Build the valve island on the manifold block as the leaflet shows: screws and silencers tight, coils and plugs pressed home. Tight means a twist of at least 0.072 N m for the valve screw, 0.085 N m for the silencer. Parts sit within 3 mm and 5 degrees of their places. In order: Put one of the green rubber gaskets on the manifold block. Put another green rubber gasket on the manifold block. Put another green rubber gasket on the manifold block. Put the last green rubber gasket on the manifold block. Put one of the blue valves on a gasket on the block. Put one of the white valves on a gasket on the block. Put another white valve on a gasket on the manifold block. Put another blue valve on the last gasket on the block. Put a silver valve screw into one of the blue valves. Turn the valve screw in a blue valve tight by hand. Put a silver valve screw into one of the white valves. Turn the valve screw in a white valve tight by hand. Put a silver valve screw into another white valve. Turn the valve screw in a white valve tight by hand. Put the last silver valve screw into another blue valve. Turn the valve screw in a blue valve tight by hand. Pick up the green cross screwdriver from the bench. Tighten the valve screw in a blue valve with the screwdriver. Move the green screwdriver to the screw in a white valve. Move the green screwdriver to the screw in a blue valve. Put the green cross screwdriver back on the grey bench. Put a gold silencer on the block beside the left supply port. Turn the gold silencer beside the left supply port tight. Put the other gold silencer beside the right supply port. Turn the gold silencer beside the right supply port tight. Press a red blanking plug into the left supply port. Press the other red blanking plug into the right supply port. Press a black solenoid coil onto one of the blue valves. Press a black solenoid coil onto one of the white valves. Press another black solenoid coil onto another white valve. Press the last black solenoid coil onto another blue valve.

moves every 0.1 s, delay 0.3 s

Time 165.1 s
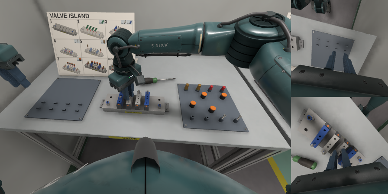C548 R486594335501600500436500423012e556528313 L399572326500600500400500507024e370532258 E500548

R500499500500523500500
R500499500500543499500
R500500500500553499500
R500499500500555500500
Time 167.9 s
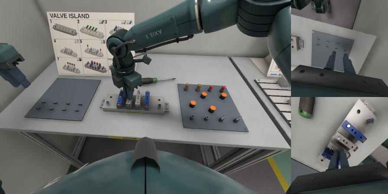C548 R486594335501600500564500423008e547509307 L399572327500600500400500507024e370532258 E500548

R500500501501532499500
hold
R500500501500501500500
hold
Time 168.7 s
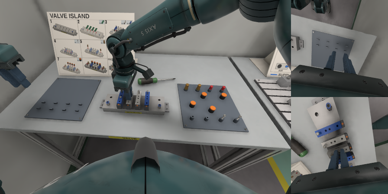C548 R486594335501600500479500402008e542503303 L399572327500600500400500507024e370532258 E500548

R500500500500445500500
R500500500499445500500
R500500500499446500500
R500500500500445501500
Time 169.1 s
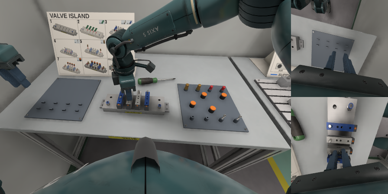C548 R486594335501600501533500406015e545506305 L399572326500600500400500507024e370532258 E500548

R500500500500445501500
R500500499500446500500
R500500500500446500500
R500500500500445500500
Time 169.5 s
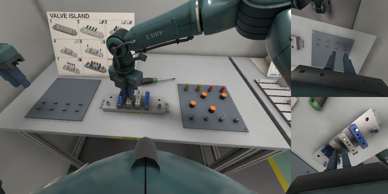C548 R486594335501600500592500461015e549511308 L399572326500600500400500507024e370532258 E500548

R500500500500445500500e503508503
R499500500499445500500
R500500500499446501500
R500501500500446501500
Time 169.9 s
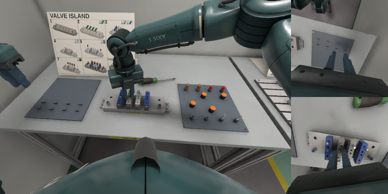C548 R486594335501600501591499541015e552516310 L399572326500600500400500507024e370532258 E500548

R500500500500445500500
R500500500500445500500e501505501
R500500500500446500500
R500500500500446500500
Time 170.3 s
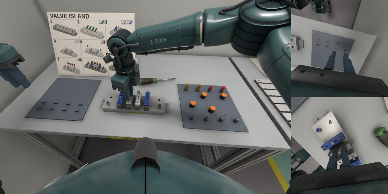C548 R486594335500600500531499595015e554520311 L399572326500600500400500507024e370532258 E500548

R500500500499445501500
R500500500499445501500
R500500500500446500500
R500500500500445500500e499504501
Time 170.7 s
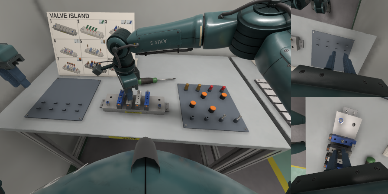C548 R486594335501600501451500587015e554523312 L399572326500600500400500507024e370532258 E500548

R500500500500445500500
R500500500500446500500
R500500499500445500500
R500500500500445501500
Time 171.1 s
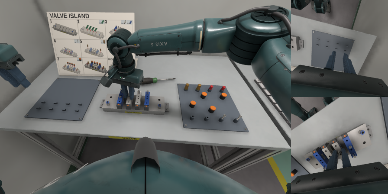C548 R486594335501600500403501523015e555526312 L399572327500600500400500507024e370532258 E500548

R500500500500449501500
R500500500500469500500
R500500500500489499500
hold
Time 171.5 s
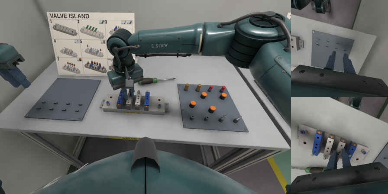C548 R486594335500600500417501444015e556528313 L399572326500600500400500507024e370532258 E500548

R500500500500500500485
hold
R500501499
hold
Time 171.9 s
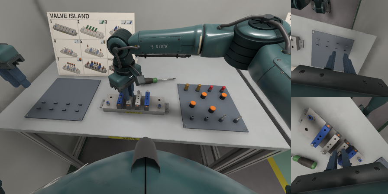C548 R486594335501600501437501423015e556529313 L399572326500600500400500507024e370532258 E500548

R500501500500504500500
R500501500500523500500e500494499
R500501500500544500500
R500501500500553500500
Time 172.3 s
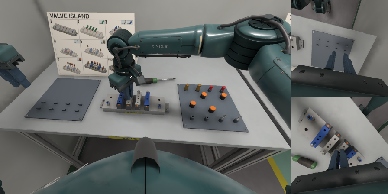C548 R486594335501600501437501423007e556529313 L399572326500600500400500507024e370532258 E500548

R500501500500554500500
R500501500500554500500
R500501499500555500500
R500501500500555500500
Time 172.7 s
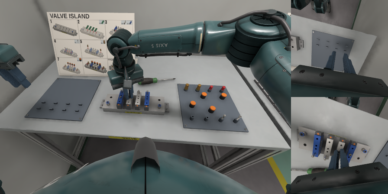C548 R486594335501600501405501467007e556527313 L399572327500600500400500507024e370532258 E500548

R500501500499554500500
R500501500499555500500e498491498
R499501500500555499500
R499501500500555499500
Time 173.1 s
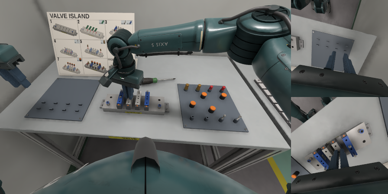C548 R486594335500600501412500547007e555525312 L399572326500600500400500507024e370532258 E500548

R499501500500554500500
R499501500500554500500
R499501500500555500500
R500501500500555500500
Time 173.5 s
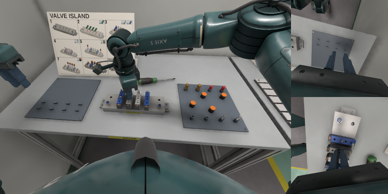C548 R486594335501600500475500597007e554522312 L399572327500600500400500507024e370532258 E500548

R500501500500555500500
R500501500500555499500
R500501500500555499500e494488496
R500501500500555499500
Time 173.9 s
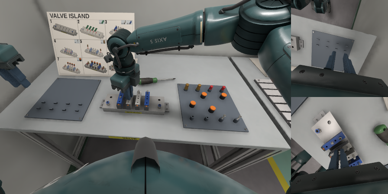C548 R486594335500600500554500584007e553519311 L399572327500600500400500507024e370532258 E500548

R500501500500554499500
R500501500500555500500
R500501500501555499500
R500501500501555499500
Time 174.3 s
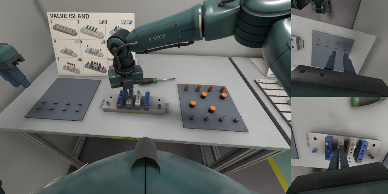C548 R486594335501600500599499517007e551514310 L399572327500600500400500507024e370532258 E500548

R500501501500554499500
R500501501500554500500
R500501501500555500500
R500501501500555499500
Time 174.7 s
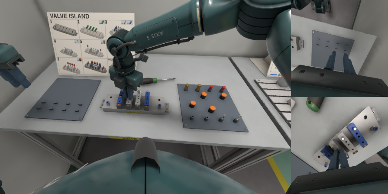C548 R486594335501600501579500438007e549510308 L399572327500600500400500507024e370532258 E500548

R500501501500551499500
R500501501500532500500
hold
R500501500500501500500
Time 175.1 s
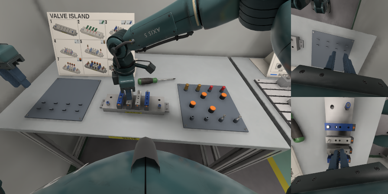C548 R486594335501600500508500400007e545506305 L399572327500600500400500507024e370532258 E500548

hold
R500501500500496500510
R500501500500477500508
R500501500500457500500
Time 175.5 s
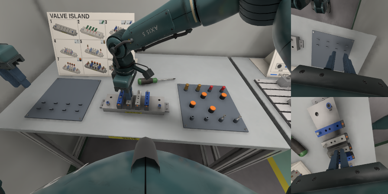C548 R486594335501600500480500402007e543504304 L399572327500600500400500507024e370532258 E500548

R500500501500449500500
R500499500500447500500e507508505
R500499500500448500500
R500500500500448501500
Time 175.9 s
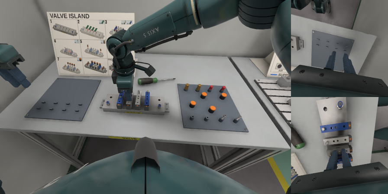C548 R486594335501600500512500401015e545506305 L399572326500600500400500507024e370532258 E500548

R500500500499448500500
R500500500500447500500
R500500500500447500500
R500500500500448500500
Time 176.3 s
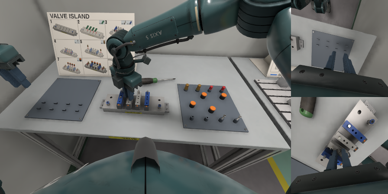C548 R486594335501600501579500439015e549510308 L399573327500600500400500507024e370532258 E500548

R500500500500448501500
R500500500499448500500
R500500500500447500500e502507502
R500500500500447501500
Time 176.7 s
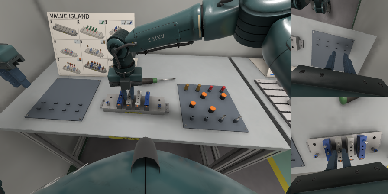C548 R486594335501600501599499514015e551515310 L399573326500600500400500507024e370532258 E500548

R500500500500448501500
R500500500500448500500
R500500500500447500500
R500500500499448500500
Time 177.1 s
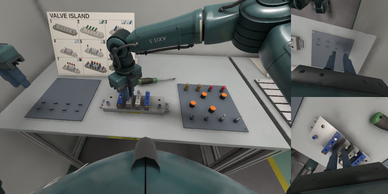C548 R486594335500600501559499581015e553518311 L399572326500600500400500507024e370532258 E500548

R500500500500447500500e501504501
R500501500500448500500
R500500500500448500500
R500500500500448500500
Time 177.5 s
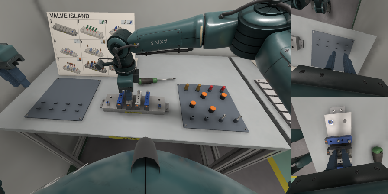C548 R486594335501600500484500599015e554522312 L399572327500600500400500507024e370532258 E500548

R500500500500447501500
R500500500499448500500
R500500500499448500500
R499501500500447500500e500502500
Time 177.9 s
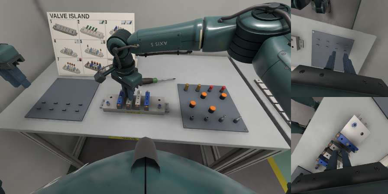C548 R486594335501600501418500558015e555525312 L399572326500600500400500507024e370532258 E500548

R500500500500447500500
R500499500500451500500
R500500500500470501500
R500500500500489500500
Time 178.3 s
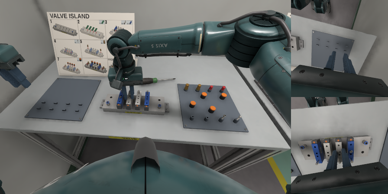C548 R486594335501600500402501482015e555527313 L399572326500600500400500507024e370532258 E500548

R500500500
R500500500500500500485
hold
hold
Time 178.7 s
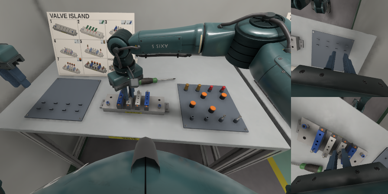C548 R486594335501600500421501439015e556528313 L399572326500600500400500507024e370532258 E500548

hold
R500501500500504500500
R500501500500522500500
R500501500500541500500
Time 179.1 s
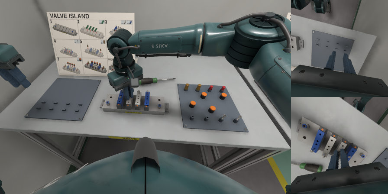C548 R486594335501600500421501439008e556528313 L399572326500600500400500507024e370532258 E500548

R500501500500549500500
R500501500500551499500
R500501500500552499500e497493499
R500501500500552500500
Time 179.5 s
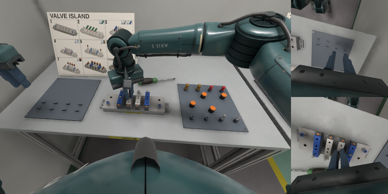C548 R486594335500600500405501467008e556528313 L399572327500600500400500507024e370532258 E500548

R500501500500552500500
R500501500500552500500
R500501500500551500500
R500501500500551499500
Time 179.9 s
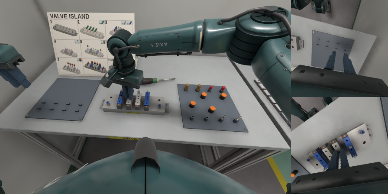C548 R486594335501600500410500543008e555526312 L399573327500600500400500507024e370532258 E500548

R500501500500551499500e496491498
R500501500500551500500
R500501500500551500500
R500501500500551499500
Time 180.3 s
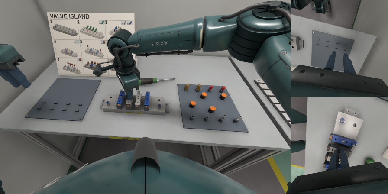C548 R486594335500600500466500594008e555524312 L399573326500600500400500507024e370532258 E500548

R500501500500552499500
R500501500501552499500
R500501500501551499500
R500501500500551500500e495488496
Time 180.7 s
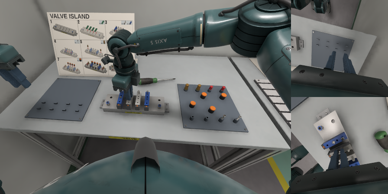C548 R486594335500600500542500591008e553520311 L399573326500600500400500507024e370532258 E500548

R500501500500551500500
R500501500500551499500
R500501500500552499500
R500501500500551499500
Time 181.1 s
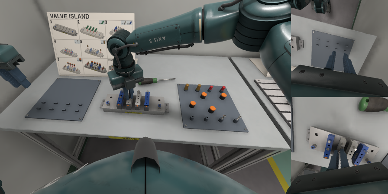C548 R486594335500600500594500535008e552516310 L399573326500600500400500507024e370532258 E500548

R500501500500551499500
R500501500500551499500
R500501500501551499500
R500501500501551500500
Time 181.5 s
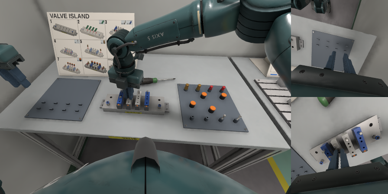C548 R486594335500600500591500459008e549512308 L399572327500600500400500507024e370532258 E500548

R500501500500552500500
R500501500500549500500
R500501500500530500500
hold
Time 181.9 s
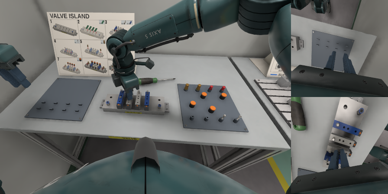C548 R486594335501600501537500407008e547507306 L399572327500600500400500507024e370532258 E500548

hold
R500501500500500500500
hold
R500501500500500500510
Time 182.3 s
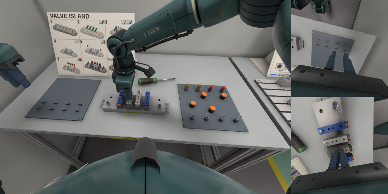C548 R486594335500600500491500400007e544505305 L399572327500600500400500507024e370532258 E500548

R500501500500500500508
hold
hold
R500498500
R500490500
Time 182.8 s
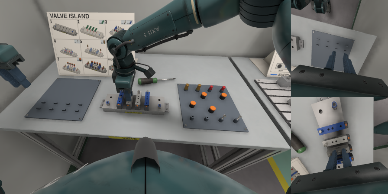C548 R486594335500600500491500400015e544505305 L399572326500600500400500507024e370532258 E500548

R501483500500497500504
R505483499500485500500
R511488498500471500500
R525492496500463500500
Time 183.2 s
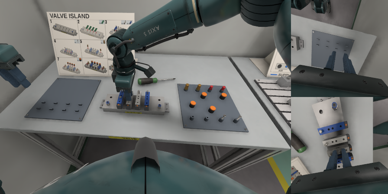C548 R486592335500600500491500400015e545504304 L399572326500600500400500507024e370532258 E500548

R538494493500460500500
R547496490500463500500
R551498489500467500500
R553499489499465500500
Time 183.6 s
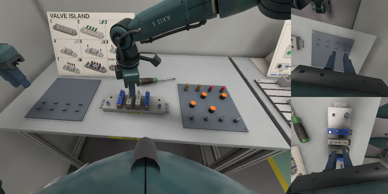C548 R492587334500600501528500404019e553502304 L399572326500600500400500507024e370532258 E500548

R553499489499462499500
R553500489500459499500
R553500488500457500500e551506479
R553500488500456500500
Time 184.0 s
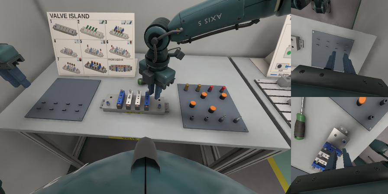C548 R513585329500600501574501433019e576500302 L399572326500600500400500507024e370532258 E500548

R553500489500456499500
R553500489500458499500
R552501489499461499500
R552503489499461499500e542528464
